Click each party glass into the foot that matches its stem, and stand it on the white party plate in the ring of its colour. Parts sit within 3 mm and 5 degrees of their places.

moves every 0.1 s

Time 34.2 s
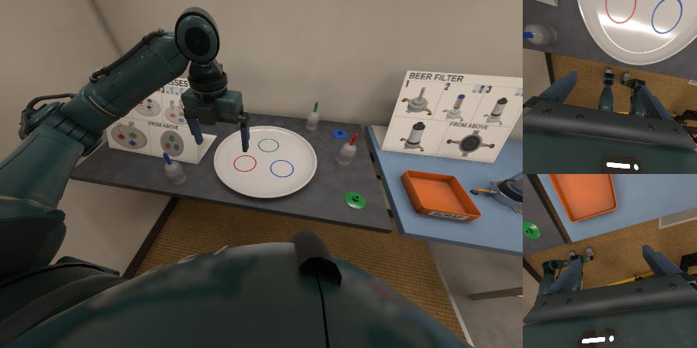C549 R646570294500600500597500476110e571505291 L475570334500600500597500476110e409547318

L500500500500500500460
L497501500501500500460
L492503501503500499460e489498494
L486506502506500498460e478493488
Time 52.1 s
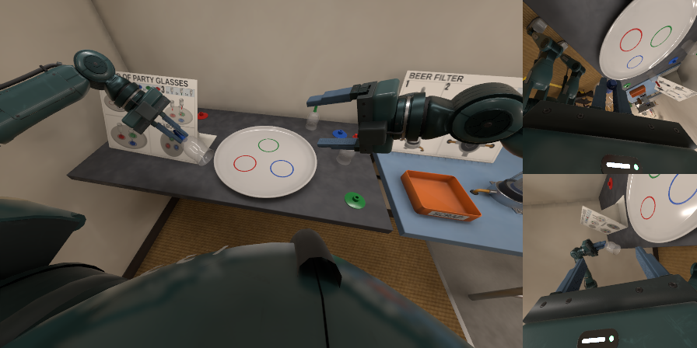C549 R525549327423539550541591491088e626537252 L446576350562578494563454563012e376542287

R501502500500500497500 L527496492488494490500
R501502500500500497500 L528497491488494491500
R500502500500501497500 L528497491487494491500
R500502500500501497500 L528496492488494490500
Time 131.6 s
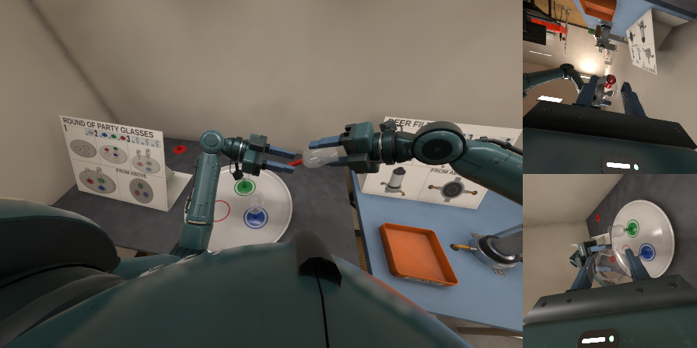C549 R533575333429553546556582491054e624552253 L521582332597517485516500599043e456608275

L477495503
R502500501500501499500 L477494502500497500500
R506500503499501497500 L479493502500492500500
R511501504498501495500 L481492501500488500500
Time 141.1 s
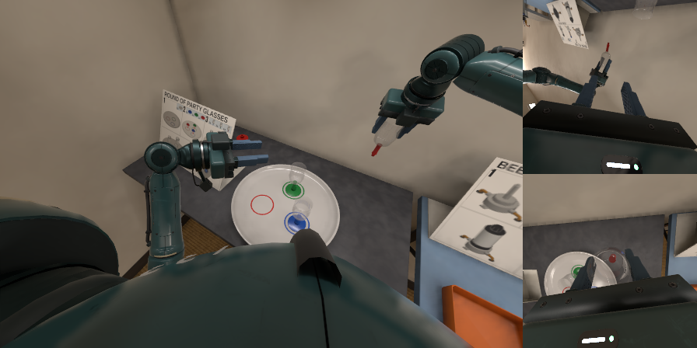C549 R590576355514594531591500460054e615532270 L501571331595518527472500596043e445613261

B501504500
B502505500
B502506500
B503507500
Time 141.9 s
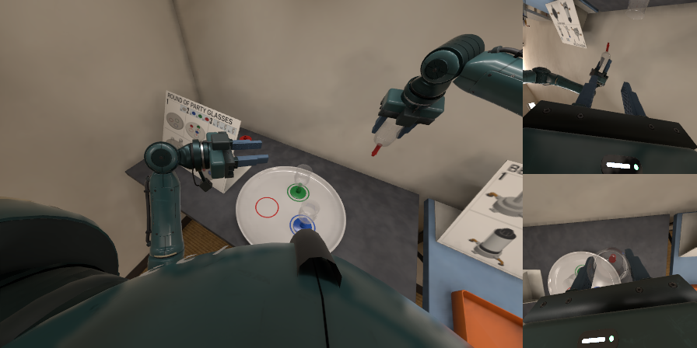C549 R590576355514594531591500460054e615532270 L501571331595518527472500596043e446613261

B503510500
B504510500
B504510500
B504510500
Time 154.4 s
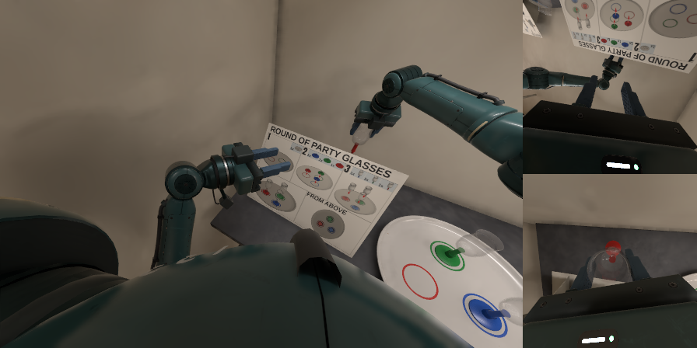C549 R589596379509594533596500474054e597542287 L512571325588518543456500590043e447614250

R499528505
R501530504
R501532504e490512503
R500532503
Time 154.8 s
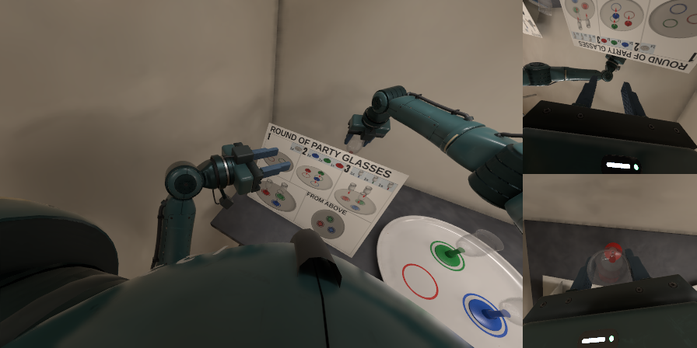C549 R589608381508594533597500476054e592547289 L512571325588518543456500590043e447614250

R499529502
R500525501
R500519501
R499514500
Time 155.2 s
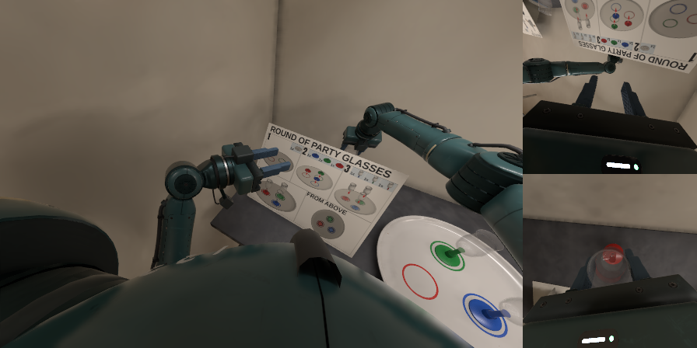C549 R589619382509594533597500476054e588552290 L512571325588518543456500590043e447614250

R499507500
hold
hold
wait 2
R500501500
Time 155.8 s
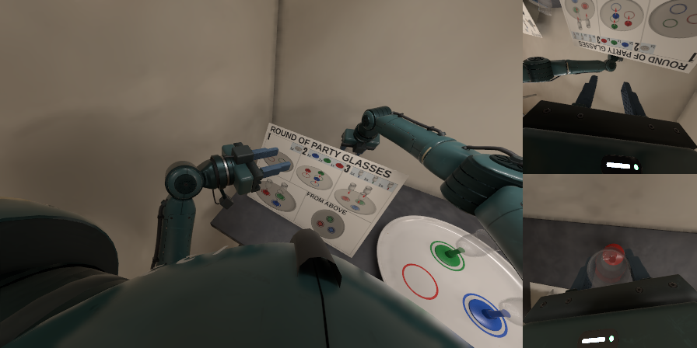C549 R588621382509594533597500476054e587553290 L512571325588518543456500590043e447614250

R500503500
R500505500
R500505500
R500504500
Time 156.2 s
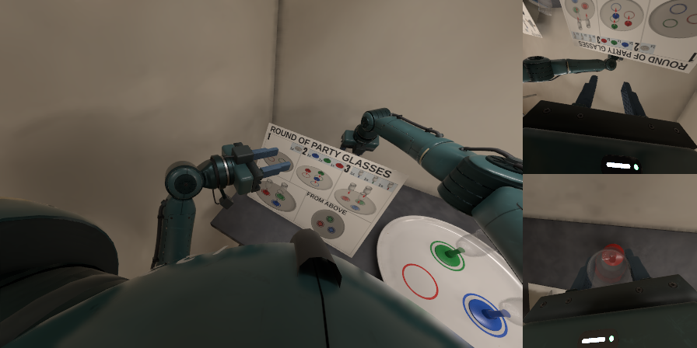C549 R589622382509594533597500476054e587554290 L512571325588518543456500590043e447614250

R500503500
R500503500
R500503500
R500502500
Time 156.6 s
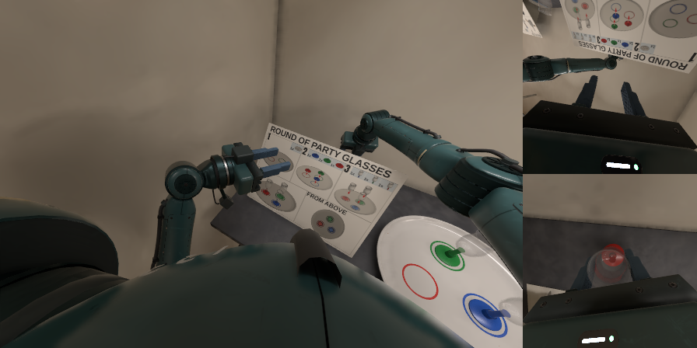C549 R589624382509594533597500476054e586555290 L512571325588518543456500590043e447614250

R500502500
hold
R500502501
hold
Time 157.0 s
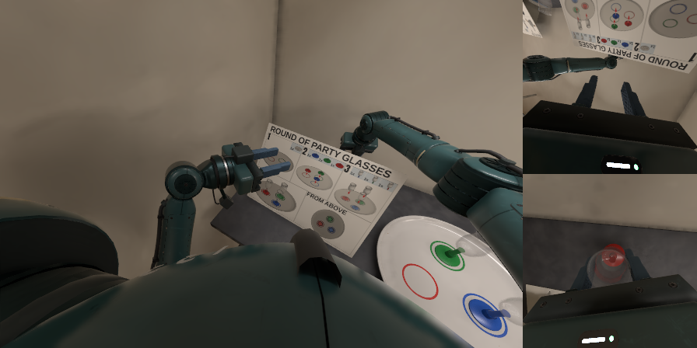C549 R589624382509594533597500476054e585555291 L512571325588518543456500590043e447614250

R500502500
hold
R500502499
R500501500
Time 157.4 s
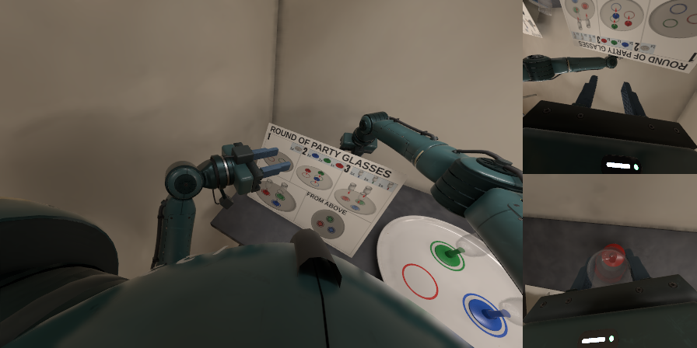C549 R589625382509594533597500476054e585556291 L512571325588518543456500590043e447614250

R500502500
R500502500
R499502500
R500502500
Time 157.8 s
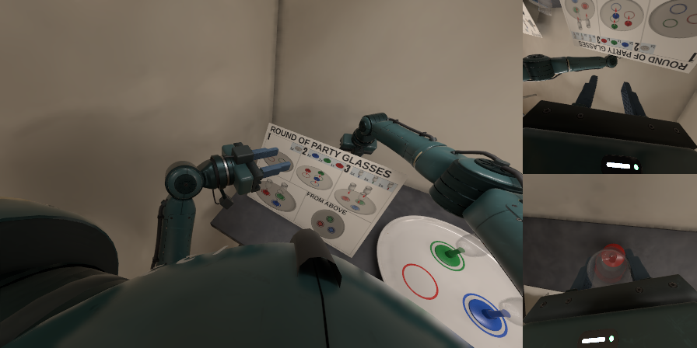C549 R589626382509594533597500476054e585556291 L512571325588518543456500590043e447614250

R500502500
R500502500
hold
R500503500
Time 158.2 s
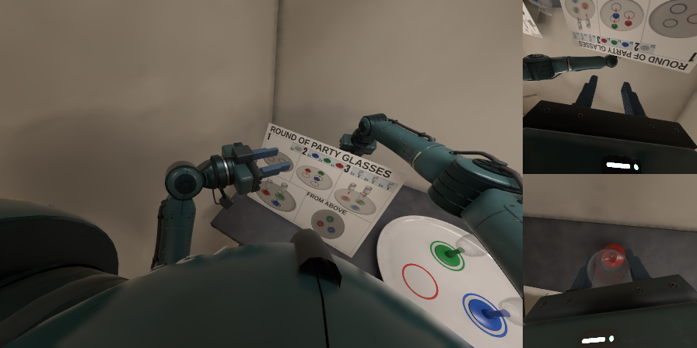C549 R589626382509594533597500476054e584556291 L512571325588518543456500590043e447614250

R500504500
R500504500
R500505500500500500500
R500506500
hold
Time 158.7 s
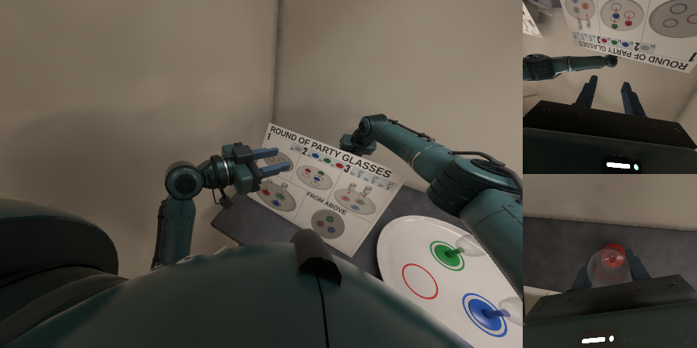C549 R589627382508594533597500476054e584557291 L512571325588518543456500590043e447614250

hold
hold
R500503500
R499499500
R500494500
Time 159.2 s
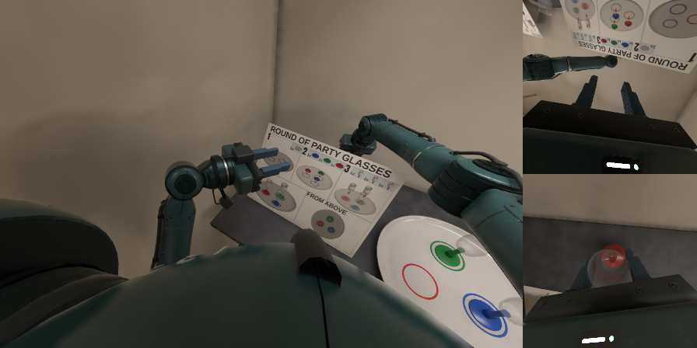C549 R588626382508594533597500476054e584556291 L512571325588518543456500590043e447614250

R500489500
R501486500
R501486500
R500491500
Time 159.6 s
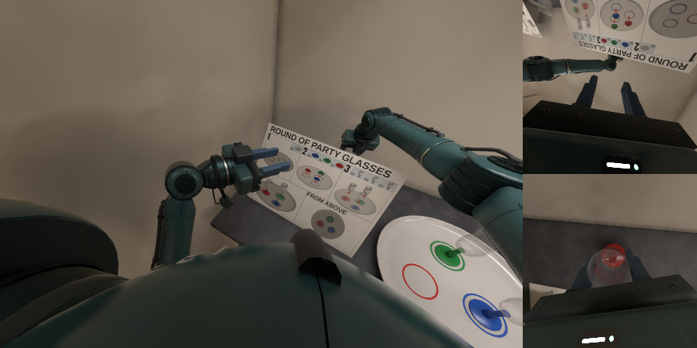C549 R589621382508594533597500476054e587554290 L512571325588518543456500590043e447614250

R500497500
hold
hold
R501494499
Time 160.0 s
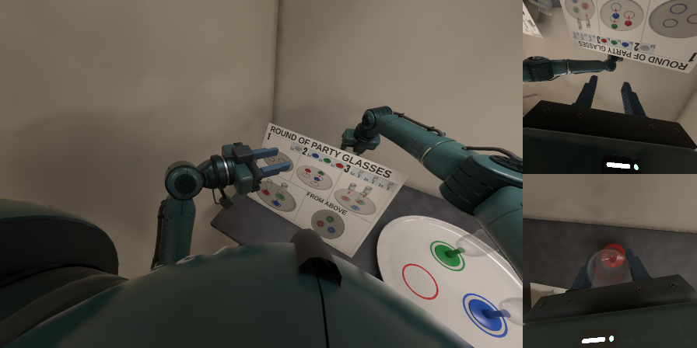C549 R589621382508594533597500476054e587554290 L512571325588518543456500590043e447614250

R502488497
R505480495e516488495
R505475493e519485494
R509471491e521484492
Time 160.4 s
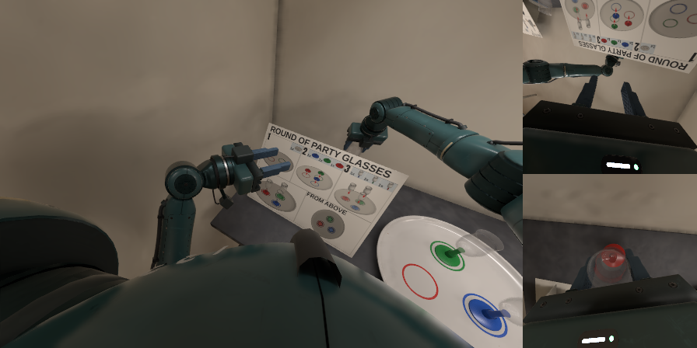C549 R591612380509594533597500476054e593549288 L512571325588518543456500590043e447613250

R511471490e521486489
R514476488e521488487
R515484486e520492487
R519489484e522493483
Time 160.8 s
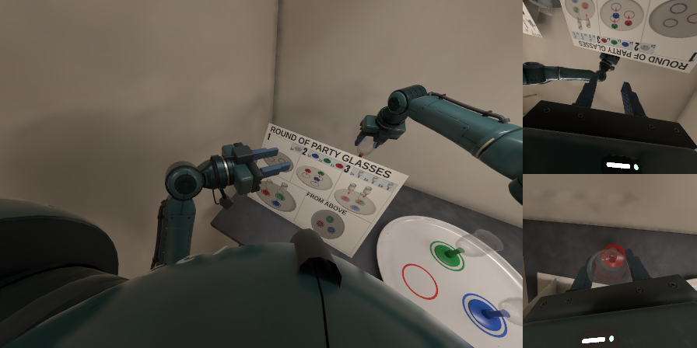C549 R596603374509594533597500476054e602545283 L512571325588518543456500590043e447614250

R523493481500499501500
R527494479
R529494477500499500500
R531495476
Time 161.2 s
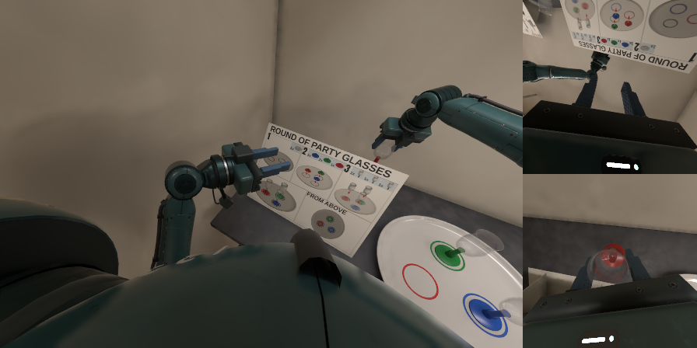C549 R608600365508594534597500477054e612543273 L512570325588518543456500590043e447614250

R533496474
R533497475499499500500
R532497476
R530498477500499500500
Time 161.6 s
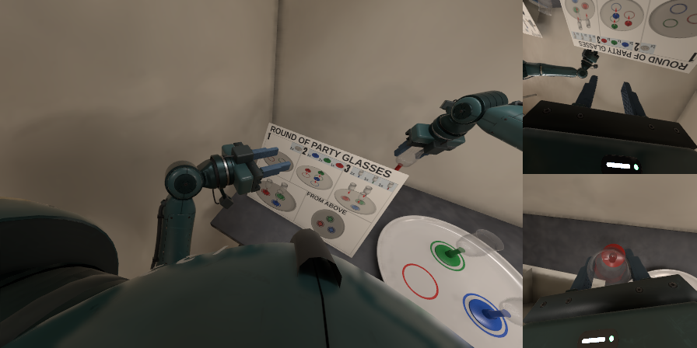C549 R621598354508594533598500478054e620543262 L512570325588518543456500590043e447614250

R528499477e514497477
R524499479500499500500e512495477
R519498480 Le500500499
R513499478499498500500
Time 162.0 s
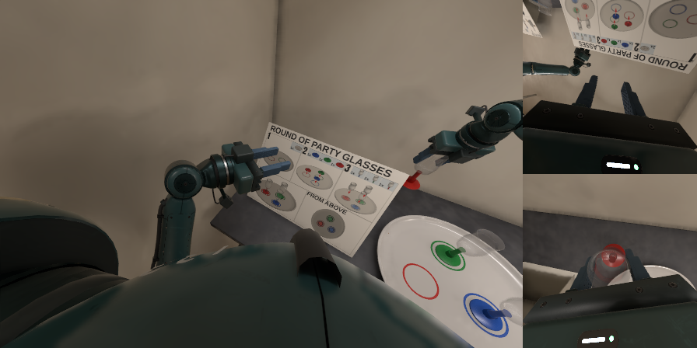C549 R630598346507594534598500479054e626541253 L512570325588518543456500590043e447614250

R509500474
R504502469500498500500
R500502466
R496502463500498500500
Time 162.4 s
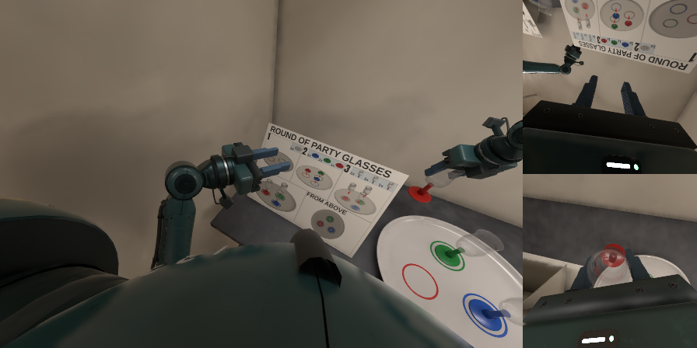C549 R632599334507594534598500482054e630541240 L512571325588518543456500590043e447614250

R494502460499498501500
R491502460499498501500
R489502461500498500500
R489502464500498500500
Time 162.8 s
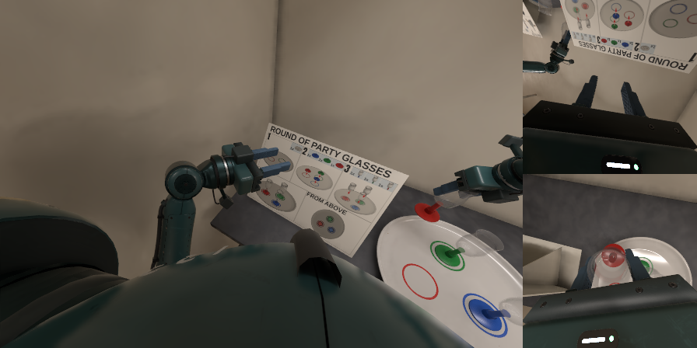C549 R628599316506594534599500485054e632539224 L512571325588518543456500590043e447614250

R491503465500498501500
R491505464499497501500
R490505463
R489507464500498500500
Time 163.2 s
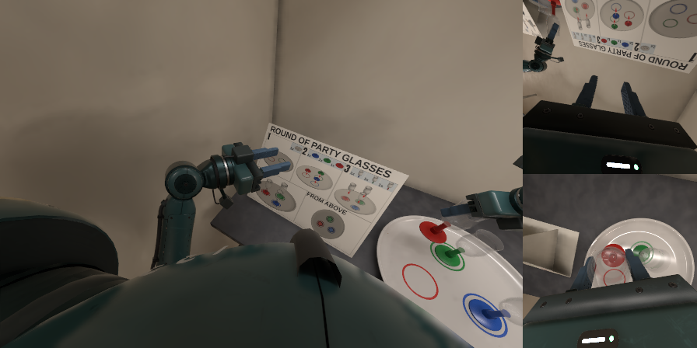C549 R624601302504594534599500488054e631537210 L512571325588518543456500590043e447614250

R488509464500498500500
R488511466500497500500
R489512468
R490514471499498500500
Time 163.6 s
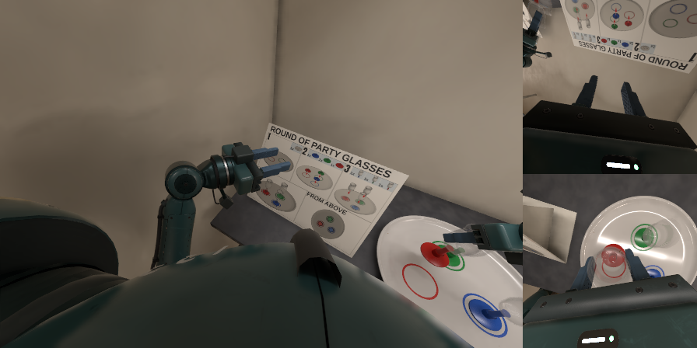C549 R619605288503594535600500491054e628534197 L512571325588518543456500590043e447614250

R492516474499498500500
R495520479e496498485
R497523483
R498525488
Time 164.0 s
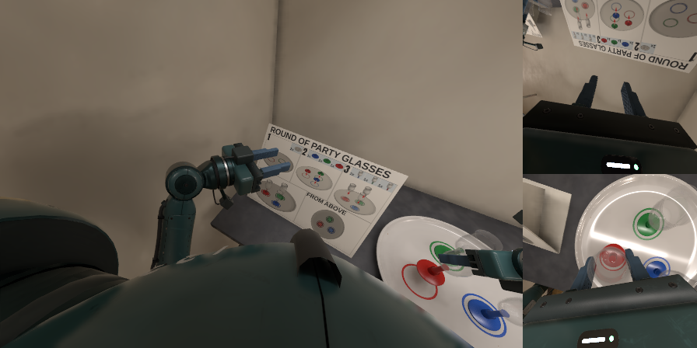C549 R616615278503594534600500493054e626533192 L512571325588518543456500590043e447614249

R499525490
R500520494
R501515496
R501508497
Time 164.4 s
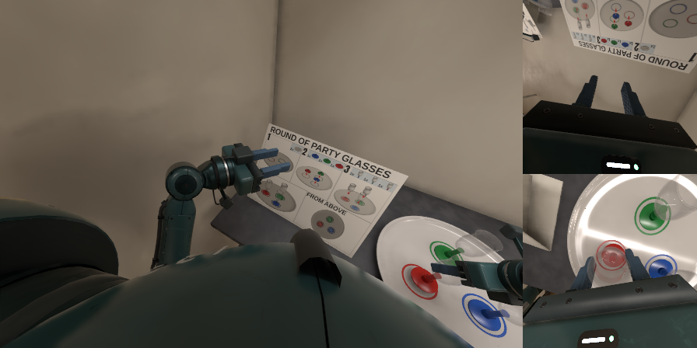C549 R616623276503594534600500493054e627533193 L512571325588518543456500590043e446614249

hold
R500500500
hold
hold
hold
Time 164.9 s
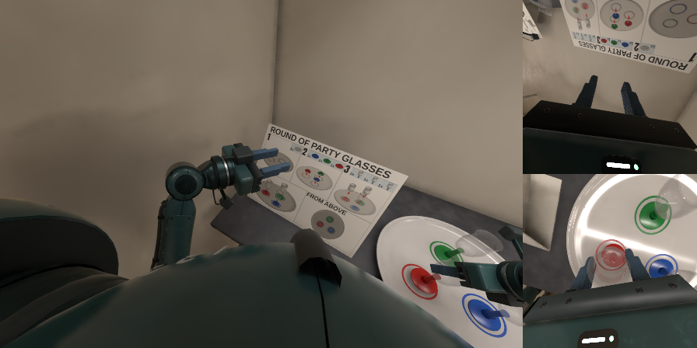C549 R616623276503594534600500493054e627533193 L512571325588518543456500590043e447614249

R499500500
R498501500
R497501500
R497501500
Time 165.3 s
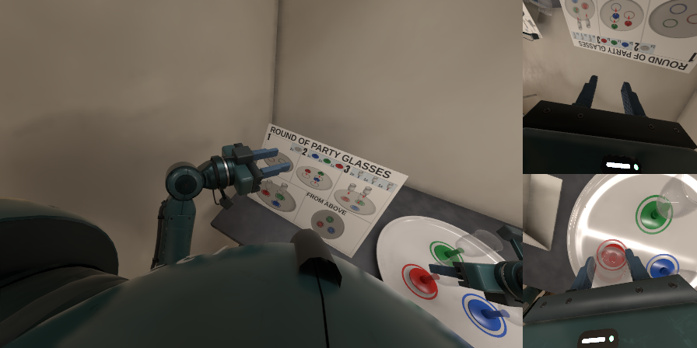C549 R616624276503594534600500493054e627533194 L512571325588518543456500590043e446614249

R497502500
R497502501
R497502501
hold
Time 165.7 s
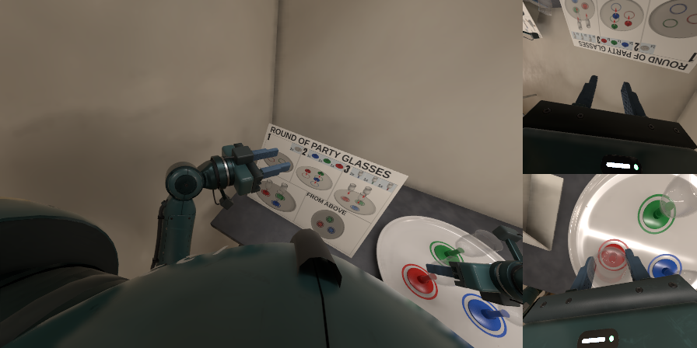C549 R615625276503594534600500493054e627534194 L512571325588518543456500590043e446614249

R499501500
R500501500
R500502500
R500502500
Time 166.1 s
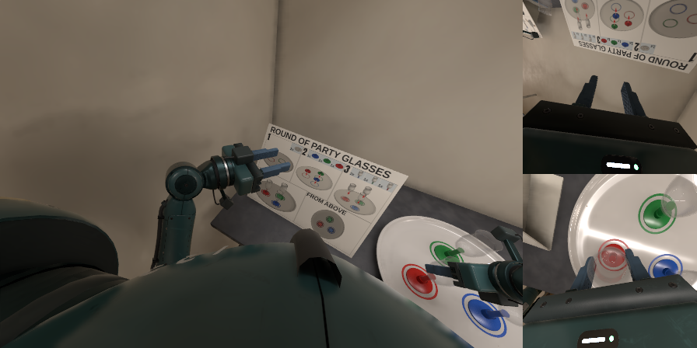C549 R614625276503594534600500493054e627534195 L512571325588518543456500590043e447614249

hold
R500501500
R500501500
R500502500
hold
R500500500
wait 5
R501500500
R501500499
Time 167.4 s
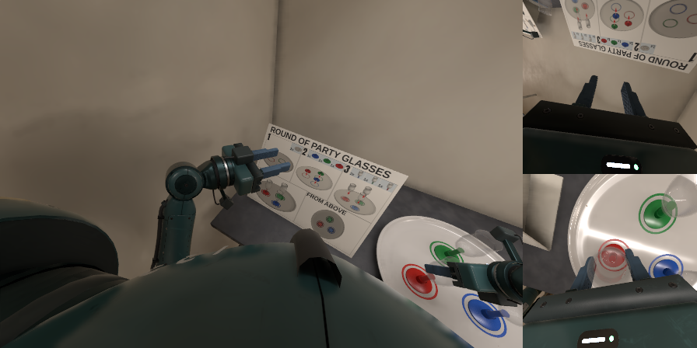C549 R614625276503594534600500493054e628534195 L512571325588518543456500590043e447614249

R502500499
hold
hold
hold
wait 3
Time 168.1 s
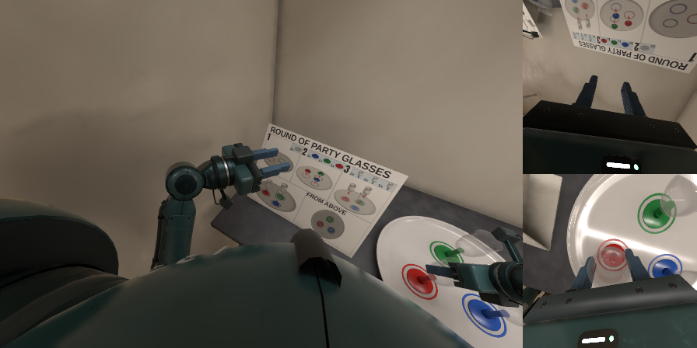C549 R615625276503594534600500493054e627534195 L512571325588518543456500590043e447614249

R500501500500500500537
hold
hold
hold
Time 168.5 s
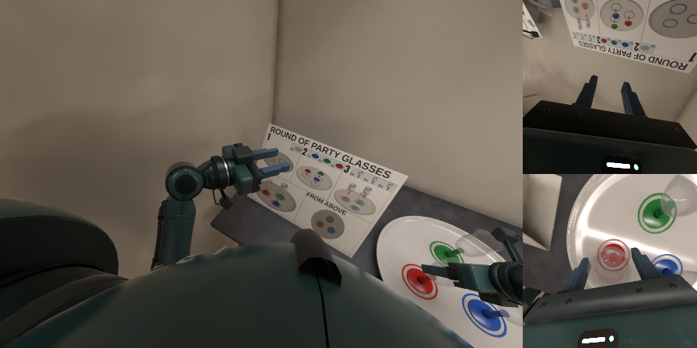C549 R615626276503594534600500493078e627534195 L512571325588518543456500590043e446614249

hold
hold
hold
hold
R500497500
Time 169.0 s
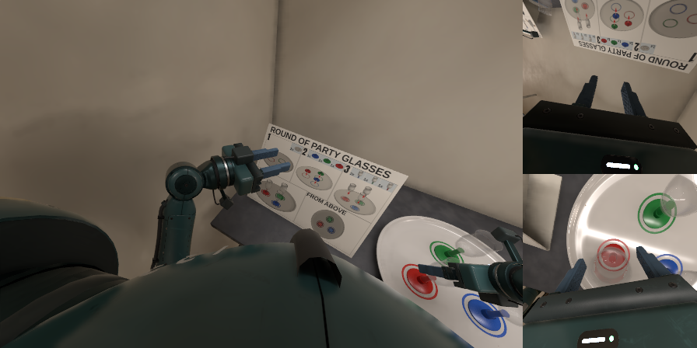C549 R615626276503594534600500493091e627534195 L512571325588518543456500590043e447614249

R500493500
R500489499
R499484499
R499479498
